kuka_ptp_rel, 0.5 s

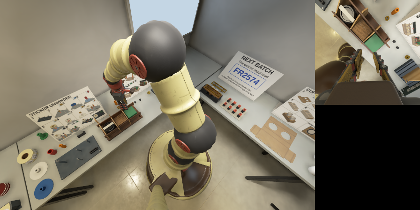R joints -7 2 27 109 1 43 -43, 493 60 274, 0 0 -100, 76 -65 0, 34. Torso joints 257. Camera 28 150 973, 40 -33 -86, -63 -77 0

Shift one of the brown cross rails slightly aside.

PTP_REL {A1 4.74, A2 0.62, A3 2.02, A4 1.26, A5 -0.53, A6 -3.71, A7 -25.39}
GRIP(21.9)
